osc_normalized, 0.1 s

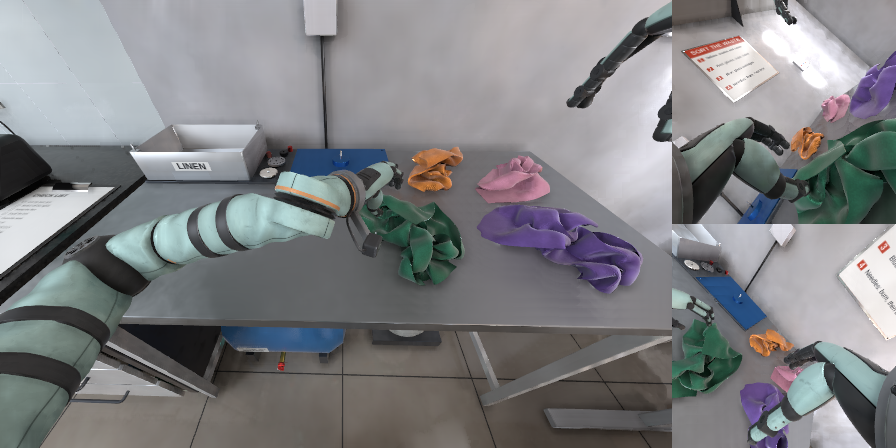R 486 -281 277, 0 0 -100, 100 0 0, 81, tips 13 -10 103, 18 89 104, 3 89 105. L 567 -83 105, 45 -39 -80, -63 50 -59, 47, tips 13 -9 105, 18 -68 105, 4 -68 106. Base. Head 2 27. Camera 233 1 353, 73 2 -69, 3 -100 -1

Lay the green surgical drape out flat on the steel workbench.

[0.000, 0.000, 0.000, 0.000, 0.000, 0.000, -1.00, 0.000, 0.000, 0.000, 0.000, 0.000, 0.000, 0.000, 0.000, 0.000, -0.003, -0.040, -0.028, -0.009, -0.021, -0.034, 0.02, 0.000, -0.015, 0.000, 0.000, 0.000, 0.000, 0.000, 0.010, 0.000, 0.000, 0.000, 0.000, 0.000, 0.000]
